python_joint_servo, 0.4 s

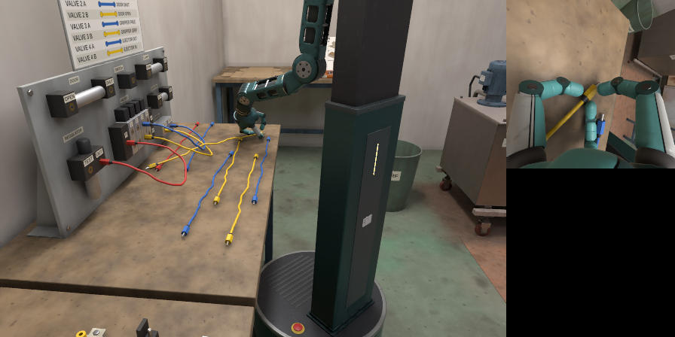R joints -19 -2 75 -32 -47 168, 397 -34 810, 6 -66 -75, -83 -46 33, 25, tips 0 -21 135, 17 10 137, -18 11 134. Torso joints 826. Base. Camera -690 864 1290, 71 -56 -42, -62 -78 -2
arm.servo_j([-0.336, -0.043, 1.314, -0.566, -0.812, 2.939])
arm.gripper.move(0.025)
arm.move_thumb(0.000, -0.021, 0.135)
arm.move_index(0.017, 0.010, 0.137)
arm.move_middle(-0.018, 0.011, 0.134)
torso.move(0.826)
base.move(0.000, 0.000, 0.000)

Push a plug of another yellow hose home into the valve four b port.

arm.servo_j([-0.338, -0.037, 1.294, -0.579, -0.804, 2.953])
arm.move_thumb(0.000, -0.023, 0.136)
arm.move_index(0.013, 0.007, 0.138)
arm.move_middle(-0.020, 0.012, 0.135)
